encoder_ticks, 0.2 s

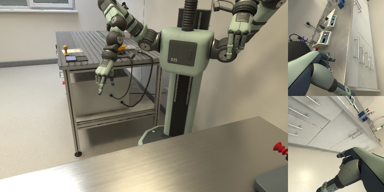R joints 144 37 40 114 49 2 -20, 524 -214 873, 0 0 -100, 100 0 0, 61, tips 13 -11 103, 13 89 104, 5 37 63, -9 34 56. L joints 161 29 45 90 63 -30 -33, 518 218 1075, 0 0 -100, -100 0 0, 61, tips 13 11 103, 13 -89 104, 5 -37 63, -9 -34 56. Torso joints 559. Camera 1155 200 1221, -83 -32 -45, -38 92 4
3691,2472,2506,3347,2606,2071,1821,61,13,-11,103,13,89,104,5,37,63,-9,34,56,3882,2373,2563,3071,2766,1712,1669,61,13,11,103,13,-89,104,5,-37,63,-9,-34,56,559

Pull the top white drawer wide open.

3698,2471,2507,3346,2610,2062,1821,61,13,-10,103,14,89,104,5,36,64,-9,34,56,3893,2340,2554,3008,2783,1664,1633,61,13,10,103,14,-89,104,5,-37,63,-9,-33,56,535
